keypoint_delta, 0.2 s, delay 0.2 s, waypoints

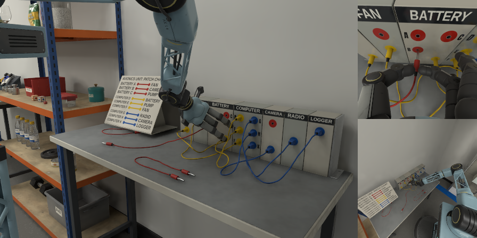R 114 308 1120, 49 64 59, 75 4 -66, 6, tips 0 -17 159, 30 94 176, 0 12 160, -30 94 177. Base. Camera 412, 0 24 97, 100 1 0

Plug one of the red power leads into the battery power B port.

R504501506506500496498499503t500510494i500500500m500484490r500500500 B500500500
